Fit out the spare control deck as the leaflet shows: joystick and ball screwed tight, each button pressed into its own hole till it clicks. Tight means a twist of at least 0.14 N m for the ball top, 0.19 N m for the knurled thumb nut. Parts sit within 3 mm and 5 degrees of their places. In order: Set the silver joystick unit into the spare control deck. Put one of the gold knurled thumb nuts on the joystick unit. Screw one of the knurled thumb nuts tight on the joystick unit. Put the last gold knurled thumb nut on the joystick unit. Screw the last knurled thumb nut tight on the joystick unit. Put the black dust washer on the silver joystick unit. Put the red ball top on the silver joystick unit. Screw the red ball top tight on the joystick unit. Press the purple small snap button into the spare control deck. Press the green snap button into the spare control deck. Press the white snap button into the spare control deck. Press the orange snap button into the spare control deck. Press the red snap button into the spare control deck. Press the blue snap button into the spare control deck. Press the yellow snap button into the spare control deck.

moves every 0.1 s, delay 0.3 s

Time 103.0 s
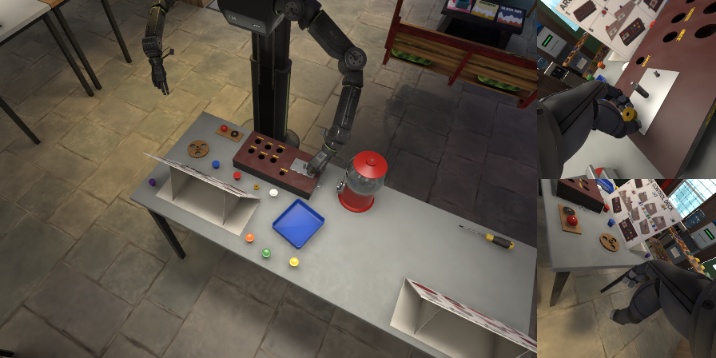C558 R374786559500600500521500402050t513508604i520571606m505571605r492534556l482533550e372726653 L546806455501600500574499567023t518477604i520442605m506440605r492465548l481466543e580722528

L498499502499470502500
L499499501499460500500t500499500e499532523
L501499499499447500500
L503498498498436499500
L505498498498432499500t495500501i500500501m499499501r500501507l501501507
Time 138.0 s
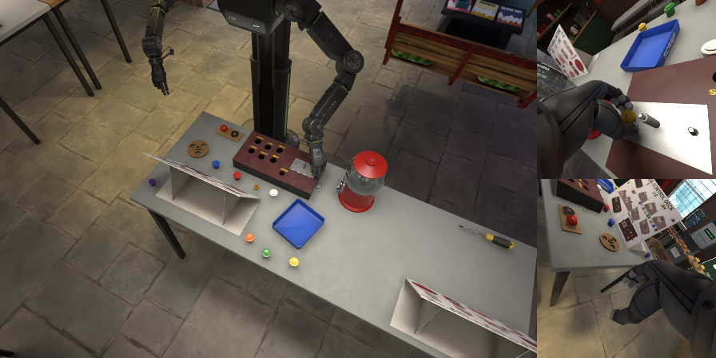C558 R373786559500600500521500402050t513508604i520571606m505571605r492534556l482533550e372726653 L544806455500600499467501594024t513479604i520443605m505441605r491466551l482467546e578729533

L501500502501563500500t500493498i500502499m500503499r500500498l500500498
L501499502500561500500t501488497i499504499m500505499
L503498500499549501500t500489497i499506499m500505499r500500497l501500498
L504498499498536501500i499505499m500506499l501500498
L505498499499528501500t499490497i499505499m500507498r500500498
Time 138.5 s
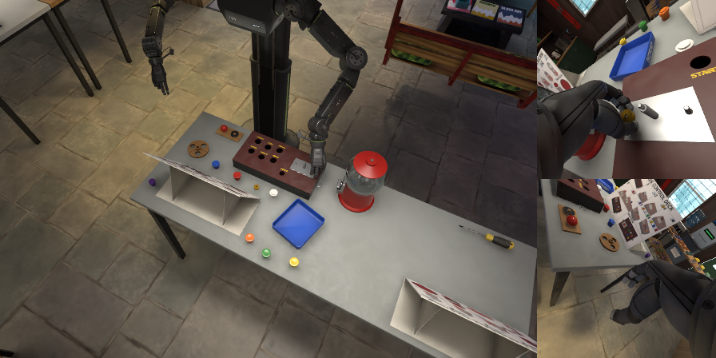C558 R373786559500600500521500402050t513508604i520571606m505571605r492534556l482533550e372726653 L544806455500600500507500600019t514475604i520446605m505442604r491466555l482467549e581725533

L506498498499524500500t498489497r500500498l500500498
L505498498499523500500i500504499m500506498r500500498l500500498
L504498497499529500500t495490497r500500498
L503498497499540500500t493491497r500500498l500499498
L503498498499552501500t492491497m500506498r500499498
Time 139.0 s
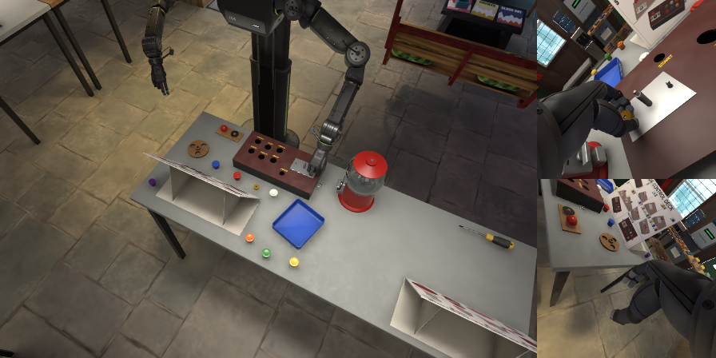C558 R373786559500600500521500402050t513508604i520571606m505571605r492534556l482533550e372726653 L544806456499600500552500585014t517472603i519448605m505443604r491466551l482467547e582714526

L503498498499561502500
L503498498499561503500t490490496r500499498l500499499
L502498498499545503500t488490496l500499499
hold
hold
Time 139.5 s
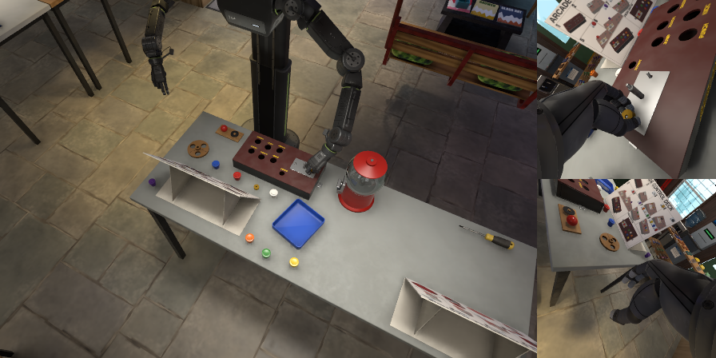C558 R373786559500600500521500402050t513508604i520571606m505571605r492534556l482533550e372726653 L546806455501600500590499543015t519473604i520446605m505444604r492466549l482466544e577723525

hold
hold
hold
L499498499500499501500t494493498i499505499m500504499r500499500
L499498499500493501500t499498500i500501500m500501500r500499500
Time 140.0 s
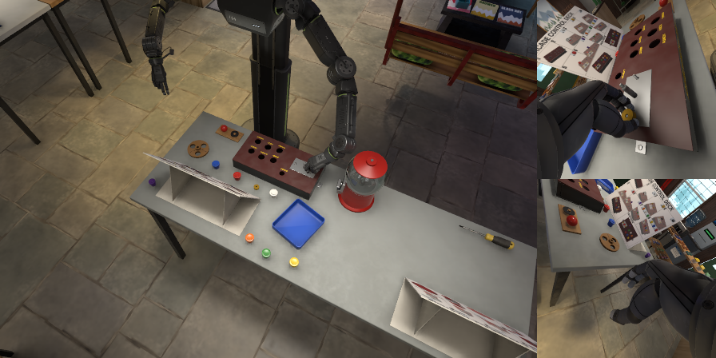C558 R373786559500600500521500402050t513508604i520571606m505571605r492534556l482533550e372726653 L546806455499600500599501514016t516474604i520446605m505444605r492465548l482465543e568727520

L500499499500475501500t500501500i500499500m500499500r500501500
L500499499499457500500i500498500m500498500r500501500
L500499500499447500500t499501500i500497500m500497500
L500499501499445500500t499501500i500497500m500497500
L499500502499449501500t499501500m500499500e520465500
L499500502499458502500m500501500
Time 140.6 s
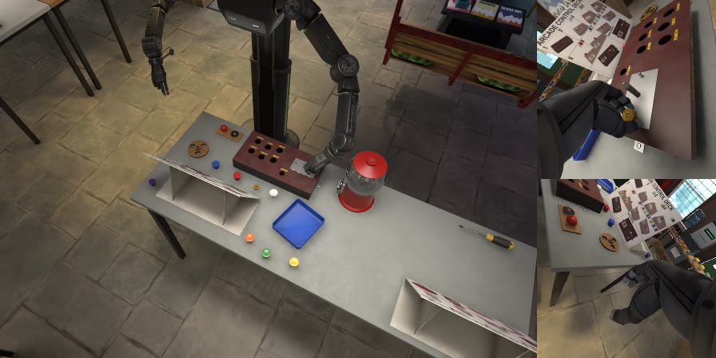C558 R373786559500600500521500402050t513508604i520571606m505571605r492534556l482533550e372726653 L546806455500600500595500532020t517476604i521444605m505443605r492466548l482465543e573726523

L498500503499467503500i499499500
L498499503499473503500t500500499i499498500
L498499503499476502500
L499499502499477501500
L500499500499473500500
